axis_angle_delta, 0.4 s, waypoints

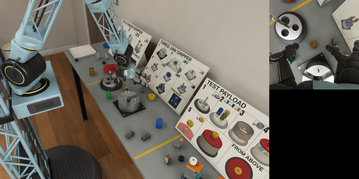R 559 1 80, 20 36 -91, 87 -49 0, 91, tips 0 -64 176, 30 125 157, 0 50 178, -30 124 157. Camera 157 -909 784, 36 71 -61, 90 -45 0

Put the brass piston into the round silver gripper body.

position: 0.0 -0.1 0.0; rotation: 0.74 -0.56 -0.38 0.4; gripper: 6.0; thumb: 0.0 1.4 0.0; index: 0.0 0.0 0.0; middle: 0.0 -1.8 0.0; ring: 0.0 0.0 0.0
